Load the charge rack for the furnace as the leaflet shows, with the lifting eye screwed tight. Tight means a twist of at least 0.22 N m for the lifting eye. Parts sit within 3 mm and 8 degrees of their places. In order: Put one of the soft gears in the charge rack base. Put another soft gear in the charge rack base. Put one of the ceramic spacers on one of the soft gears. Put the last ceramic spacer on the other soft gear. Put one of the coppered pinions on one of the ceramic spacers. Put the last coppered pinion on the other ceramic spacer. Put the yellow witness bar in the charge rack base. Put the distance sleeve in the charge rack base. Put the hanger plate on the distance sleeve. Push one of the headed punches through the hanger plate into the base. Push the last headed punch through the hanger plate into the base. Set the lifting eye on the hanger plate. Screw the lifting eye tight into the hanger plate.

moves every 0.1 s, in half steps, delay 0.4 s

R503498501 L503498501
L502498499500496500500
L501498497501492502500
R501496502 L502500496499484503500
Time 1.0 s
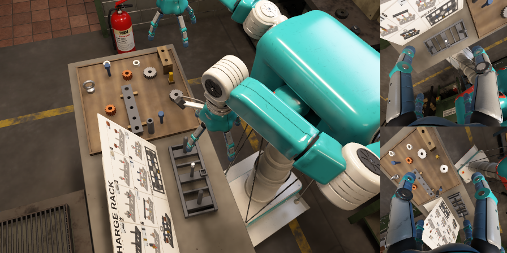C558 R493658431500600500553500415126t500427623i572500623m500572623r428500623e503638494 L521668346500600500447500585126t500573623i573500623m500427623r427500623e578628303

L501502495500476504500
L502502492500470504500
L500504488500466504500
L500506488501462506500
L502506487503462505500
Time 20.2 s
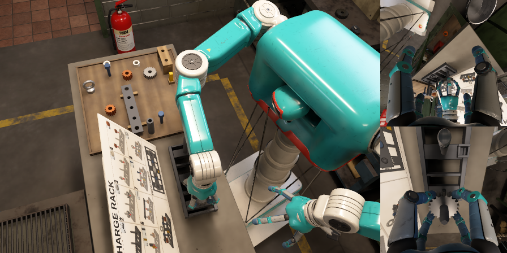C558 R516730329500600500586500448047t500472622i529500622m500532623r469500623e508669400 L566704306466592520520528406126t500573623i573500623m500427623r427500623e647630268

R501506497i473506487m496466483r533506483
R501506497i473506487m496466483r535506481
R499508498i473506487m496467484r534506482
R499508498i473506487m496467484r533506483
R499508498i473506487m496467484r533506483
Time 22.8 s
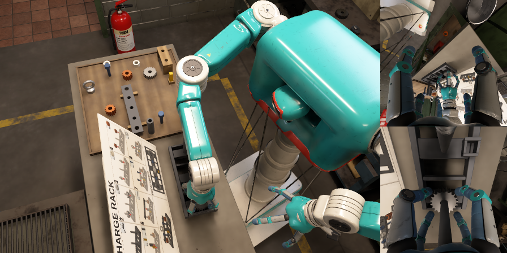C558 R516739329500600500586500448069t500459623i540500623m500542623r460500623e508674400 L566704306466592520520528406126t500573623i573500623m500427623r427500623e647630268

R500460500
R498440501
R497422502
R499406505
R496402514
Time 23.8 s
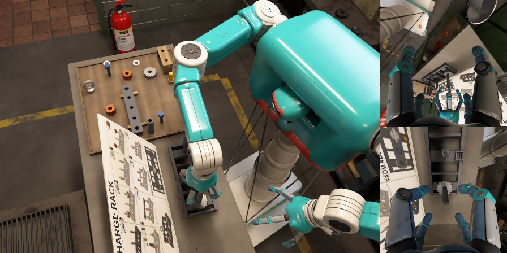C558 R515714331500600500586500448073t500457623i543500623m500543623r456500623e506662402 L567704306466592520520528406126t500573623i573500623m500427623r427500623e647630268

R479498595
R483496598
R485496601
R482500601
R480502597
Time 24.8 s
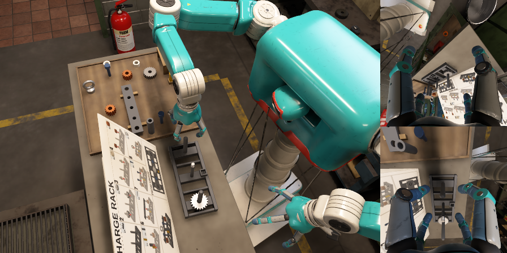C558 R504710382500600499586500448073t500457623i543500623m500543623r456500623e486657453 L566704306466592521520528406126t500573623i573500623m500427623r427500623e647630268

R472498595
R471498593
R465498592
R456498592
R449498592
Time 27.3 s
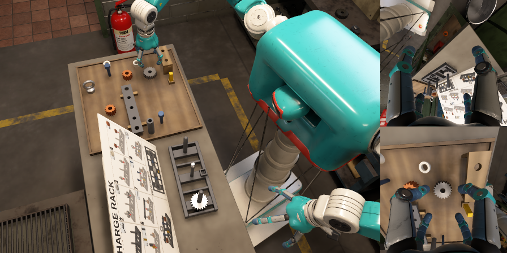C558 R468727468500600500586500448073t500457623i543500623m500543623r456500623e518648515 L567704306466592520520528406126t500573623i573500623m500427623r427500623e647630268

R500538496500492500500t500500501i499500500m500499500r501500500
R500542496500492500500
R499542498500492500500t500498500
R500534500500492500500e488510491
R498526501
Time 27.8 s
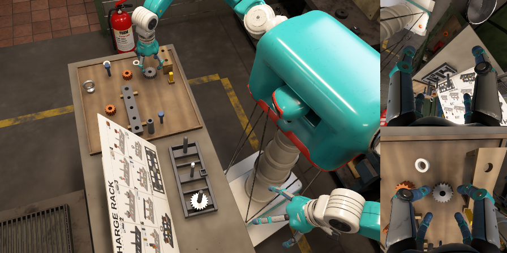C558 R468735467500600500589500453066t500460623i540500623m500540623r460500623e515652514 L567704306466592520520528406126t500573623i573500623m500427623r427500623e647630268

R499518498498496501500
R503514501
R502506499
hold
R500496500
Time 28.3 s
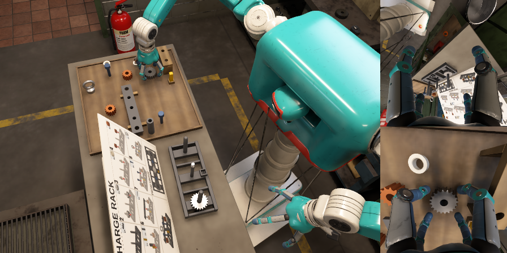C558 R468744466500600500591500458070t500458623i542500623m500541623r458500623e512655512 L567704306466592520520528406126t500573623i573500623m500427623r427500623e647630268

Rt500504500i496500500m500496500r504500500
Rt500505500i495500500m500495500r505500500
Rt500505500
Rt500505500i495500500m500495500r505500500
Rt500505500i496500500m500495500r505500500
Rt500505500i496500500m500495500r505500500
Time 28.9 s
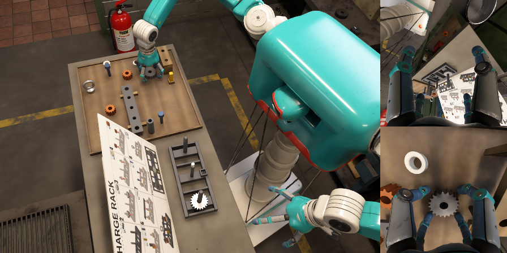C558 R468746466500600499591500459067t500460623i540500623m500540623r460500623e512656512 L567704306466592520520528406126t500573623i573500623m500427623r427500623e647630268

Rt500505500i496500500m500495500r505500500
Rt500505500i496500500m500495500r505500500
Rt500499500i499500500m500495500r505500500
Ri501500500m500500501r505500500
Rt500502500i499500500m500498500r501500500
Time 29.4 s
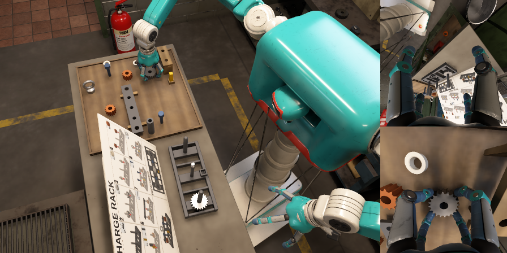C558 R468746466500600499591500459054t500467623i535500623m500534623r466500623e512656512 L567704306466592520520528406126t500573623i573500623m500427623r427500623e647630268

Rt500512496i486500496m500486495r513500495
Rt500521493i473500490m500474489r525500489
R501494502t500525489i467500484m500467483r532500483
R503480501i468500485
R503464501t500523490
R500442500501498502500m500469484r530500484
R499424498
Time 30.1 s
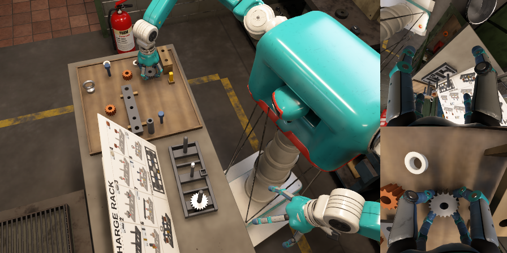C558 R468746466500600499591500459046t500470623i532500623m500529623r472500623e512656512 L566704306466592520520528406126t500573623i573500623m500427623r427500623e647630268

R502408496
R508402491
R519410473500502500500
R527426450
R532446428502502499500
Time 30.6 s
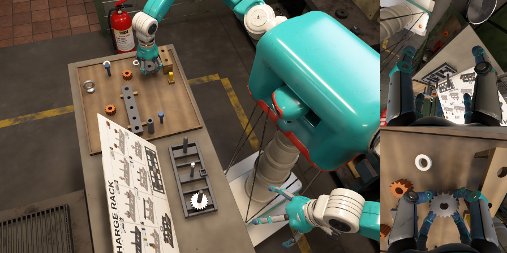C558 R468733466500600500592500460046t500470623i531500623m500529623r472500622e516650514 L566704306466592520520528406126t500573623i573500623m500427623r427500623e647630268

R534464415502504499500
R537474409500504500500
R537476409
R538478411499504498500e451510452
R538482413
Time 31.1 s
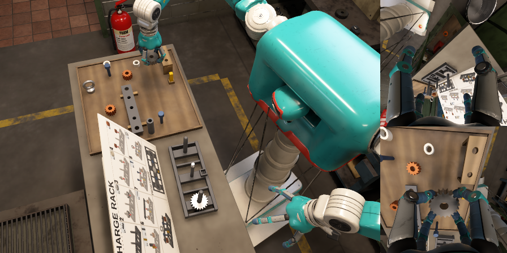C558 R474714454500600501591501458046t500470623i531500622m500529623r472500622e514648511 L567704306466592520520528406126t500573623i573500623m500427623r427500623e647630268

R537488412500504500500
R536494407
R538492406500504500500
R539490408
R538490411498504501500
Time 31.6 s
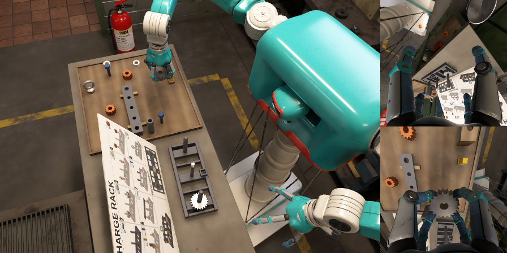C558 R484710430500600501589500455046t500470623i531500622m500529623r472500622e500652498 L567704306466592520520528406126t500573623i573500623m500427623r427500623e647630268

R539492408
R539494408499504498500
R537494409e483500403
R537494412500504500500
R539496415
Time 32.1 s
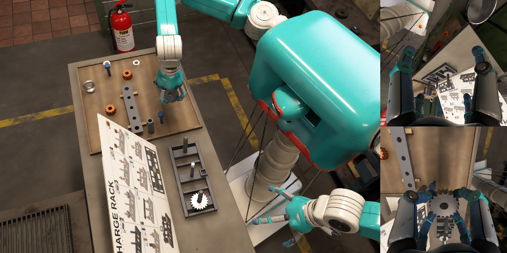C558 R492709407500600501588501453046t500470623i531500622m500529623r472500622e491656479 L566704306466592520520528406126t500573623i573500623m500427623r427500623e647630268

R532504428498502501500
R523514448498502501500
R513518471
R508518491
R504508500
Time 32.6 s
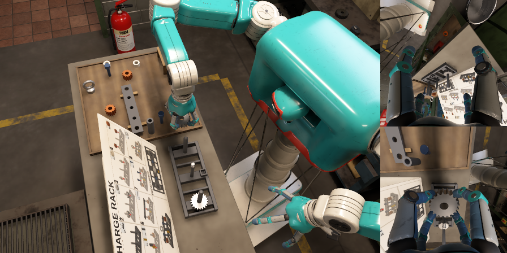C558 R502709383500600501587500450046t500470623i531500622m500529623r472500622e486657453 L566704306465592520520528406126t500573623i573500623m500427623r427500623e647630268

Ri469501485m499469485r530501485
Ri469501485m499469485r530501485
Ri469501485m499469485r530501485
R501496502i469501485m499469485r530501485
R500498500i469501485m499469485r530501485
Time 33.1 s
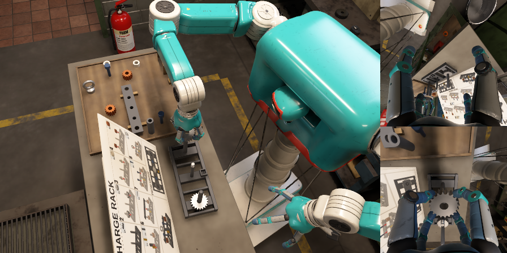C558 R506714375500600500586500449046t500470623i531500622m500529623r472500622e487660445 L566704306466592520520528406126t500573623i573500623m500427623r427500623e647630268

R501500497i469501485m499469485r530501485
R500504496i469501485m499469485r530501485
R500506496i469501485m498469485r530501485
R501504497500502500500i469501485m498469485r530501485
Ri469501485m498469485r530501485
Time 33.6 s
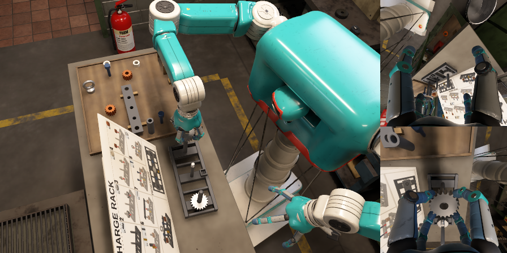C558 R505714375500600500586500449046t500470623i531500622m500529623r472500622e487660445 L566704306466592520520528406126t500573623i573500623m500427623r427500623e647630268

R501496502i469501485m498469485r530501485
Ri469501485m498469485r530501485
Ri469501485m498469485r530502485
Ri469502485m498469485r530502485
Ri469502485m498469485r530502485
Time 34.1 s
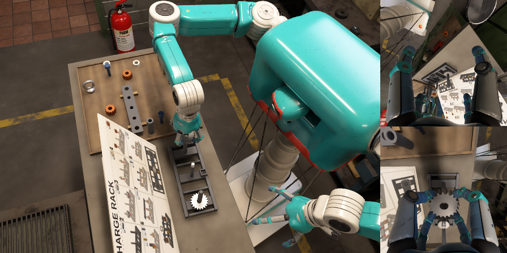C558 R505716374500600500586500448046t500470623i531500622m500529623r472500622e487662444 L566704306466592520520528406126t500573623i573500623m500427623r427500623e647630268

R501498502i469502485m498469485r530502485
R500504500i469502485m498469485r530502485
R500506500t500523489i469502484m498469484r530502485
R502506499i469502484m498469484r530502485
R502506499i469502485m498469485r530502485
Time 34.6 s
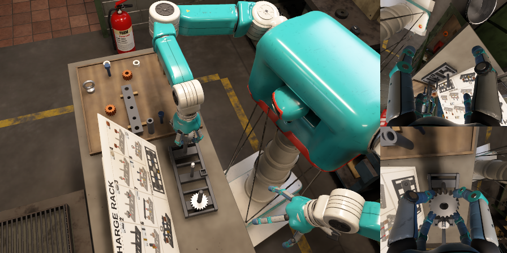C558 R505716374500600500586500448046t500470623i531500622m500529623r472500622e487662444 L566704306466592520520528406126t500573623i573500623m500427623r427500623e647630268

R502506499i469502485m498469485r530502485
R502506499i469502485m498469484r530502485
R502506499i469502485m498469484r530502485
R501506497i469502485m498469484r530502485
R501506497i469502485m498469485r530502485
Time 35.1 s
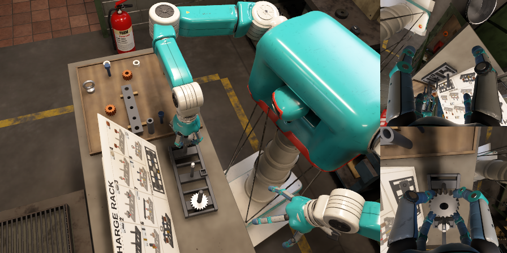C558 R505719374500600500586500448045t500470623i531500622m500529623r472500622e487663444 L566704306466592520520528406126t500573623i573500623m500427623r427500623e647630268

R501508497i469502485m498469485r529502486
R501508497i469502485m498469485r529502486
R501508497i469502485m498469485r529502486
R501508497i469502485m498469485r529502486
R501508497i469502485m497469485r529502486
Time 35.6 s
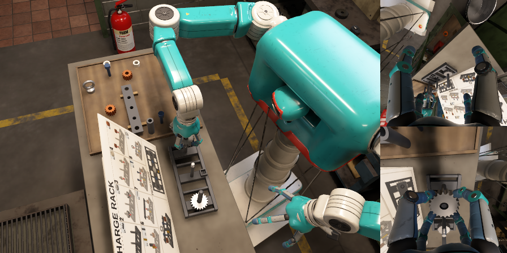C558 R505722374500600500586500448045t500470623i531500622m500529623r472500622e487665444 L567704306466592520520528406126t500573623i573500623m500427623r427500623e647630268

R501508497i469502485m497469485r529502486
R502508499i469502485m497469485r529502486
R502508499i469502485m497469485r529502486
R501506497i469502485m497469485r530502486
R501506497i469502485m497469485r530502486
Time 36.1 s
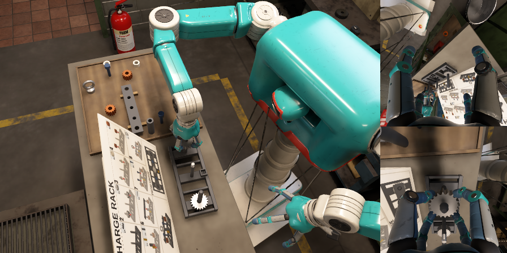C558 R505725374500600500586500448045t500470623i531500622m500529623r472500622e487667444 L567704306466592520520528406126t500573623i573500623m500427623r427500623e647630268

R502508499i469502485m497469485r529502486
R502508499i469502485m497469485r530502485
R502508499i469502485m497469485r530502485
R502506499i469502485m497469485r530502485
R502506499i469502485m497469485r530502485
